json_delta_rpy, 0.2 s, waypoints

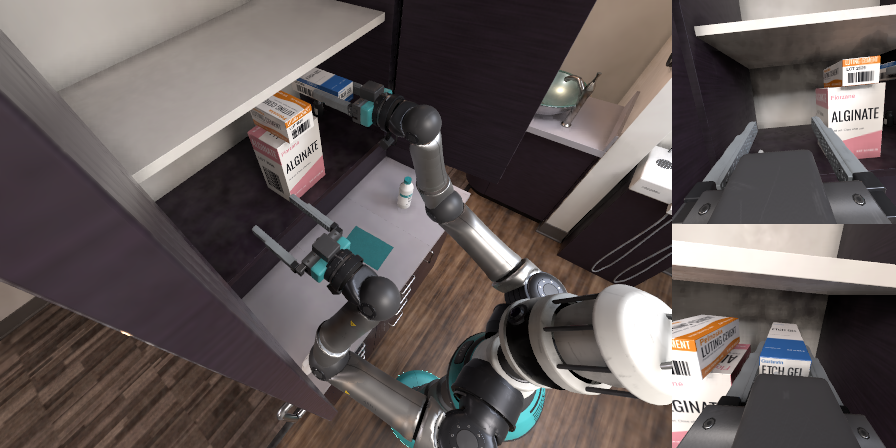R 594 -156 896, 100 0 -1, 0 -100 0, 48. L 483 123 825, 99 -2 15, -1 -100 -1, 80. Camera 171 285 1254, 41 -41 -82, -77 -64 -7

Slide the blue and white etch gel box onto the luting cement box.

{"right": {"position": {"x": -2.8, "y": 5.1, "z": 53.7}, "rotation": {"roll": 0.0, "pitch": -0.5, "yaw": -0.5}, "grip": 0.50}, "left": {"position": {"x": 0.1, "y": 0.0, "z": 0.3}, "rotation": {"roll": -0.1, "pitch": 0.6, "yaw": 0.0}}}
